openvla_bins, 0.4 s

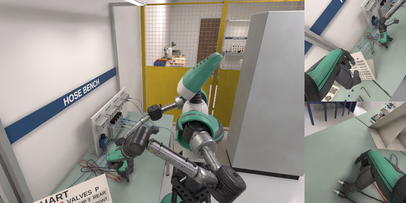R -150 472 1097, 21 88 43, 1 44 -90, 54, tips 19 -6 123, 15 82 125, 6 44 71, -10 41 63, -21 39 57. L -111 262 662, 0 92 40, 81 24 -54, 10, tips 17 -29 107, 18 -65 108, 6 -44 74, -10 -40 66, -21 -39 60. Base. Camera 886, -1 -92 -40

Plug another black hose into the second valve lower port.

128 128 128 128 128 128 105 128 128 128 128 128 128 128 128 128 128 128 128 128 128 128 128 128 128 128 128 128 26 128 128 128 128 128 128 128 128 128 128 128 128 128 128 128 128 128 128
